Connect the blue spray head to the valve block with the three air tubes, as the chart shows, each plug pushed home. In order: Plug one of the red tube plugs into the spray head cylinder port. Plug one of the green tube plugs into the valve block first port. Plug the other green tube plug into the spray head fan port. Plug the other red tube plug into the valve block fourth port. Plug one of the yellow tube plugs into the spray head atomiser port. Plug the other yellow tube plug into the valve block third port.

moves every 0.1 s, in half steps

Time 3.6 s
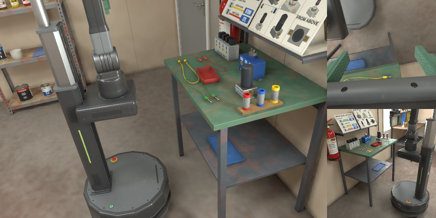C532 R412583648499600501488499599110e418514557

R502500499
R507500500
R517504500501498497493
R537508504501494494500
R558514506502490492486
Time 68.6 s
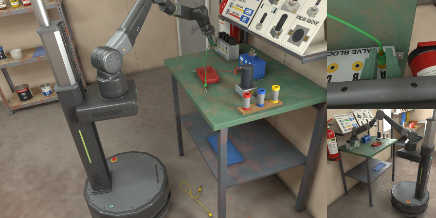C532 R562663685531595509473499596014e478563633

hold
hold
hold
hold
hold
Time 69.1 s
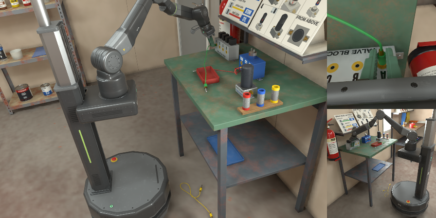C532 R562663685531595509473499596014e478563633

hold
hold
R498500497500500500521
hold
hold
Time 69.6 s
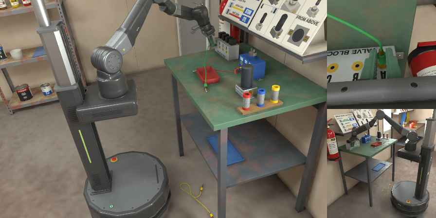C532 R562663685531595510473499596014e478563633

hold
hold
hold
hold
R496488498
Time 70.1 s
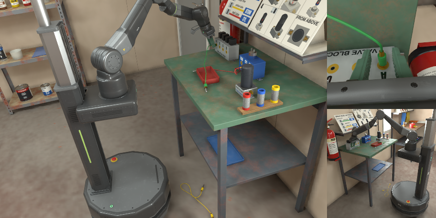C532 R562664685531595509473499596035e478564633

R491478497499502498500
R480460492501504497500
R471446486502508499500
R476454487
hold
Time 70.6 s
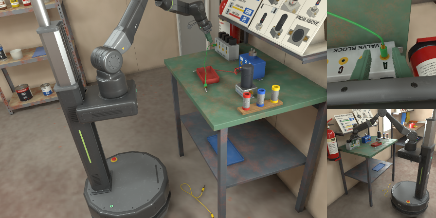C532 R557654683532594509477499597035e473556630

hold
hold
hold
R494492485500506500500
R491488465498512501500
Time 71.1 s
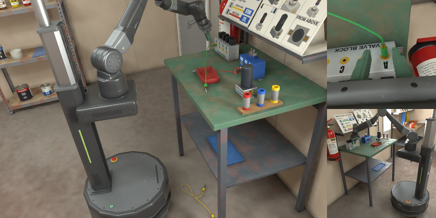C532 R557654682532595508479499598035e473555629

R484482435499522503500
R480478412499532506500
R478476401500536507500
R479482403500536507500
R479490407499538506500
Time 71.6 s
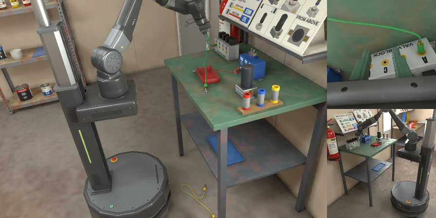C532 R553649661528596500506499600035e470545619

R480496414499538506500
R481496420501536504500
R484498424501536504500
R486498427501538504500
R487500431502538506500
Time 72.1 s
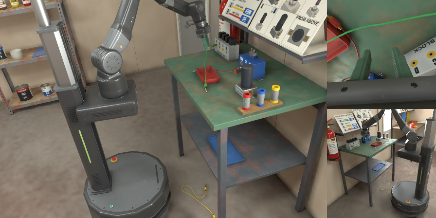C532 R548649640522597491540499592035e469539611

R486500434503536505500
R486500437502536503500
R487500439502536503500
R487500439502536503500
R487502439502538503500
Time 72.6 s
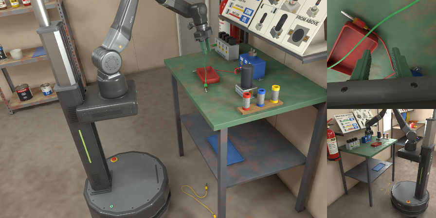C532 R545649623515598488568499573035e469535604

R487502439502536503500
R486500437502536503500
R484500435504536502500
R485502433504538502500
R484504428504538502500
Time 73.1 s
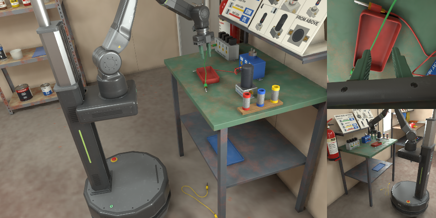C532 R541650607508599487589499546035e469533596

R484504424504536502500
R485506418504536502500
R485516411503534501500
R484526407503534501500
R484534414503530501500
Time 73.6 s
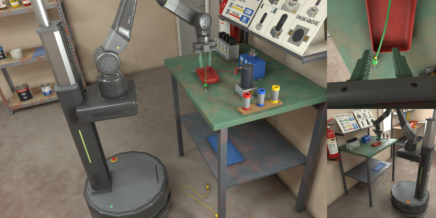C532 R537654584502599489599499514035e471531586

R486538424503524501500
R489534439502518499500
R491524452502514499500
R492514467500510500500
R495508479500506500500
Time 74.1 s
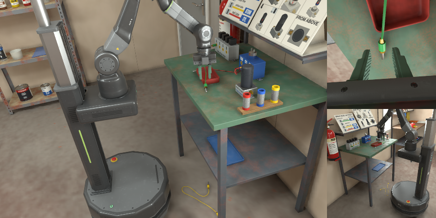C532 R535662569500600491600499498035e476533579

R499504491
hold
hold
R497498499
hold
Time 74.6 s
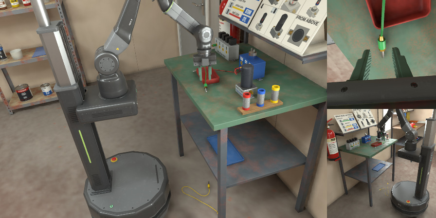C532 R535663568500600491600499497035e477533579

R497502499
R499508498
R500516500502502499500
R500526500502504499500
R500530500
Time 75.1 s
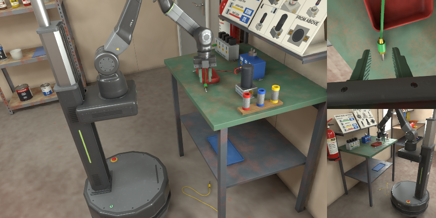C532 R535666568501600491600499495035e479535579

R500530500503502501500
R498528501503504501500
R497522499
R497512499
R497504499
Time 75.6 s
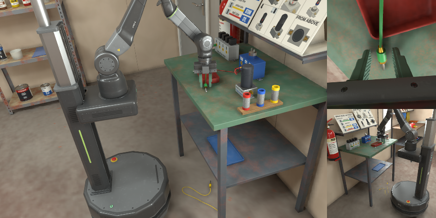C532 R535673568500600493600500493035e484539579

hold
hold
R500498500500500500466
hold
hold
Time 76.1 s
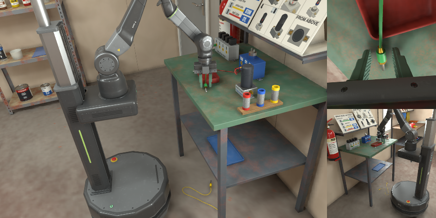C532 R535673568500600493600500493033e484539579

R497500499
hold
hold
hold
hold
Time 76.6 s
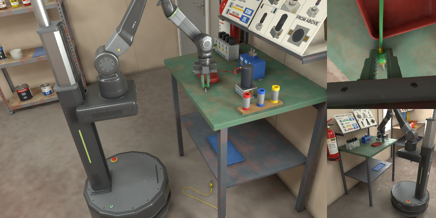C532 R535673568500600493600500493014e484539579

hold
hold
R498500501
hold
hold
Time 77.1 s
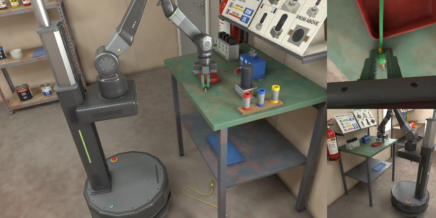C532 R535673568500600492600500493014e484539579

hold
hold
hold
hold
hold
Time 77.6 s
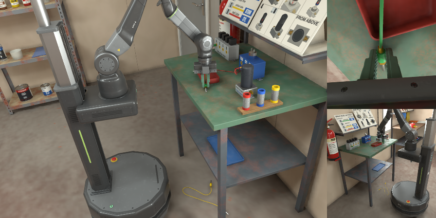C532 R535673568500600492600500493014e484539580

hold
hold
hold
hold
R498494501
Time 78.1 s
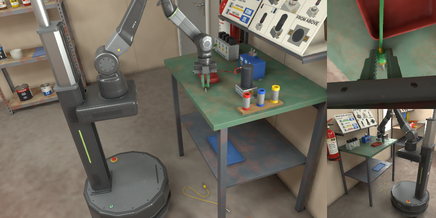C532 R535673568500600492600500493014e484539580

R498482504499498498500
R498464508494494499500
R500452514493490500500
R506448523491480501500
R509452530490472500500
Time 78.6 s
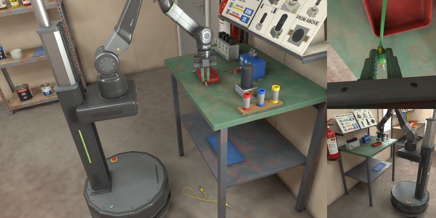C532 R536664571501599488600499502014e478535581

R513460533489468498500
R513468533489466498500
R516474530492466498500
R517478527494464499500
R518480526493464497500
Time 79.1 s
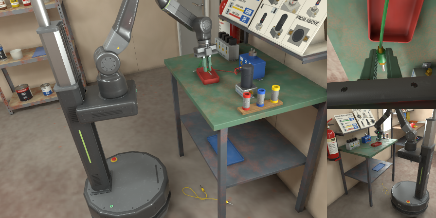C532 R540656580507598481594500533014e473532586

R518482526495464496500
R518486526495466496500
R519490524495466496500
R519494524496464498500
R519496521498464497500
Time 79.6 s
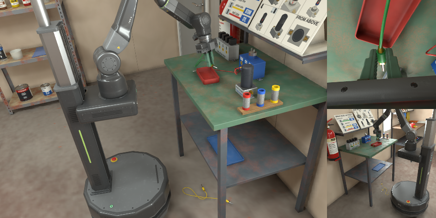C532 R546653587517597480579500562014e471532589

R519498521497464495500
R519500521497464495500
R519502521498464497500
R518504519498466497500
R518504519498466494500
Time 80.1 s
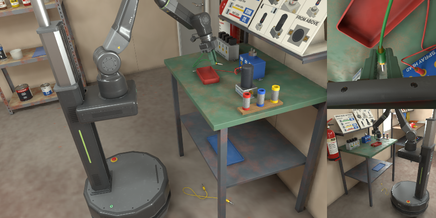C532 R551653592526595484554500584014e472533591

R518504519498464494500
R520504518499464496500
R521506520498464497500
R523510518498464497500
R524510517501464497500
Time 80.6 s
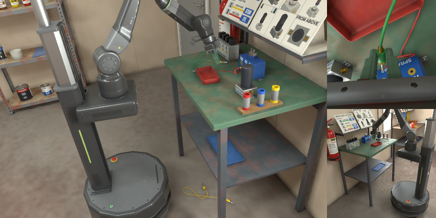C532 R557655598533594492523500597014e475535592

R527510515501466497500
R531510513501464497500
R534514513501464497500
R537516511501466497500
R540520509500470500500
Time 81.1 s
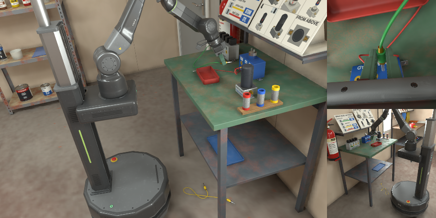C532 R566659602536593504491499600014e481539592

R542522508500474500500
R536520507500482500500
R527514503502488499500
R518508502502492499500
R510504500500494500500
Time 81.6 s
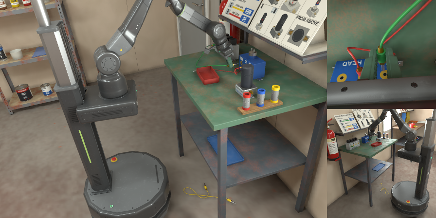C532 R575664603535593510475499597014e488546592

R503502501
hold
hold
hold
hold
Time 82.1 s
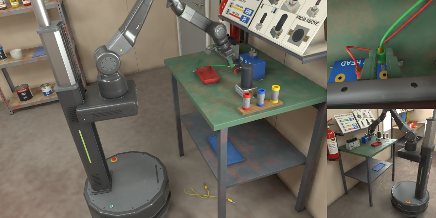C532 R576665603534593510474499597014e489546592

R499496498
hold
hold
hold
hold
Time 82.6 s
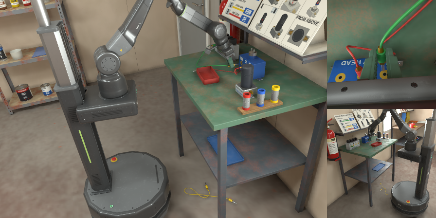C532 R576664603534593510474499597014e489546592

hold
hold
hold
hold
hold
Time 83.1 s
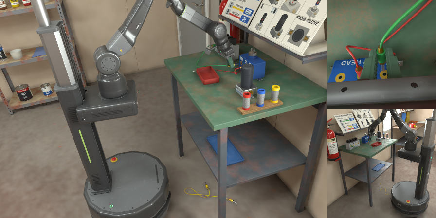C532 R576664603534593510474499597014e489546592

hold
hold
hold
R504498502
R508498504500498500500
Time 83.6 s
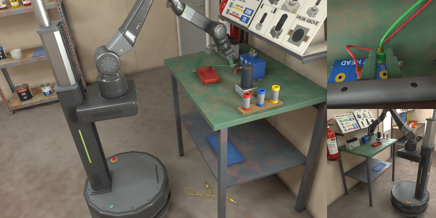C532 R576664603534593510474499597014e489546592

R512498506
R512498504
R514498503
R511498502
R507498503
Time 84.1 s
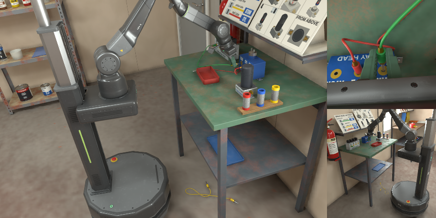C532 R580664605534593510473499596014e491548592

R503498501
hold
hold
hold
R503498501
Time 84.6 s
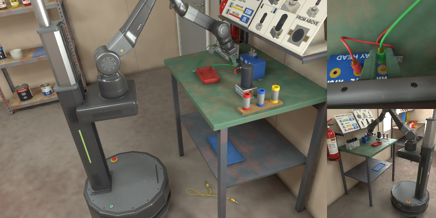C532 R581664605534593510473499596014e491549593

R508498502
R512498504
R512498504
R515498504
R515498504
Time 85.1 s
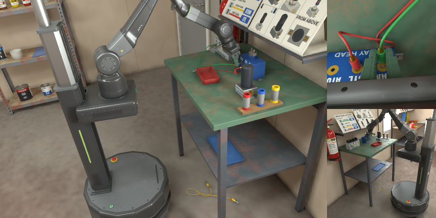C532 R584664606534594510473499596014e493551593

R515498504
R518498505501500497500
R519498506
R519498506
hold
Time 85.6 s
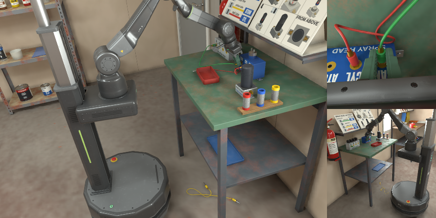C532 R587664606534594510473499596014e494553593

hold
R503498501
R500498500
R496498498
R494498499
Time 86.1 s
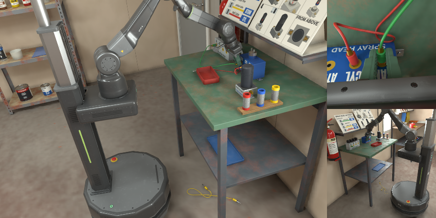C532 R587664607534593510473499596014e494552593

R493498497
hold
hold
hold
hold
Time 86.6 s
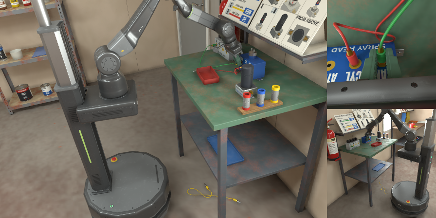C532 R587664607535593510473499596014e494552593

hold
hold
hold
hold
hold
